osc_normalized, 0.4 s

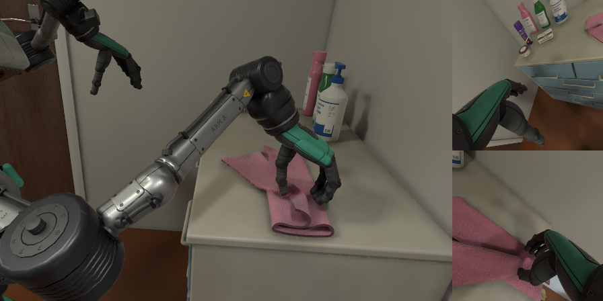R 587 -554 193, 0 0 -100, 72 -69 0, 40, tips 15 19 124, 21 74 125, 4 75 125, -13 75 122, -28 77 109. L 513 -40 264, 0 0 -100, -100 0 0, 96, tips 15 12 123, 21 -106 124, 4 -106 125, -13 -107 122, -28 -104 102. Camera 125 -802 494, 66 62 -43, 71 -70 8

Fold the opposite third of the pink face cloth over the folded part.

[0.052, -0.186, 0.004, 0.000, 0.000, 0.000, 0.16, 0.000, 0.000, 0.000, 0.000, 0.000, 0.000, 0.000, 0.000, 0.000, 0.000, 0.000, 0.000, 0.000, 0.000, 0.000, 0.000, 0.000, 0.000, 0.000, 0.000, 0.000, -1.00, 0.000, 0.000, 0.000, 0.000, 0.000, 0.000, 0.000, 0.000, 0.000, 0.000, 0.000, 0.000, 0.000, 0.000, 0.000]
